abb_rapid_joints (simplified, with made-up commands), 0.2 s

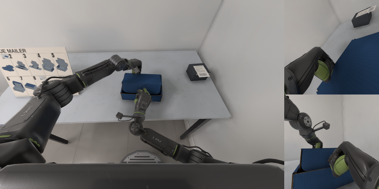R joints 11 4 -61 88 -87 -72 128, 482 18 903, 91 18 -37, 41 -54 73, 0, tips 21 44 80, 19 39 120, 6 43 74, -10 40 66, -22 39 60. L joints 65 21 -77 66 59 -34 16, 644 21 891, 15 -18 -97, -81 54 -22, 0, tips 21 -45 80, 17 -49 124, 6 -43 75, -10 -40 66, -23 -38 60. Torso joints 461. Base. Head 0 55. Camera 93 1 1419, 57 0 -82, 0 -100 0
T_ROB_R: MoveAbsJ [11.5,4.3,-61.1,88.4,-86.5,-71.6,127.5], v10, fine, tool0;
T_ROB_R: g_MoveTo 0.0;
T_ROB_R: Set_thumb [20.5,43.6,80.4];
T_ROB_R: Set_index [19.0,38.6,120.0];
T_ROB_R: Set_middle [5.9,43.3,74.5];
T_ROB_R: Set_ring [-10.0,40.2,66.1];
T_ROB_R: Set_little [-22.5,38.9,60.2];
T_ROB_L: MoveAbsJ [65.3,20.9,-77.4,66.4,59.3,-34.2,15.8], v10, fine, tool0;
T_ROB_L: g_MoveTo 0.0;
T_ROB_L: Set_thumb [20.7,-44.5,80.3];
T_ROB_L: Set_index [17.2,-48.5,124.3];
T_ROB_L: Set_middle [5.9,-43.3,74.6];
T_ROB_L: Set_ring [-9.9,-40.2,66.4];
T_ROB_L: Set_little [-22.6,-38.4,60.0];
Set_torso [461.0];
Set_base [0.0,0.0,0.0];
Set_head [0.0,55.1];

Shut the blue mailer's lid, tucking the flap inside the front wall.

T_ROB_R: MoveAbsJ [11.5,4.1,-61.3,87.3,-86.9,-71.8,128.4], v30, fine, tool0;
T_ROB_R: Set_thumb [20.5,43.7,80.3];
T_ROB_R: Set_index [18.0,39.8,121.0];
T_ROB_R: Set_middle [5.9,42.8,75.2];
T_ROB_R: Set_ring [-10.1,40.2,66.4];
T_ROB_R: Set_little [-22.6,38.4,60.6];
T_ROB_L: MoveAbsJ [65.0,20.7,-77.5,66.0,59.4,-34.1,15.6], v20, fine, tool0;
T_ROB_L: Set_thumb [20.4,-44.4,80.5];
T_ROB_L: Set_index [17.1,-49.4,124.6];
T_ROB_L: Set_middle [5.9,-43.3,75.4];
T_ROB_L: Set_ring [-9.9,-40.4,66.5];
T_ROB_L: Set_little [-22.4,-38.6,60.6];
Set_base [-0.1,0.0,0.0];
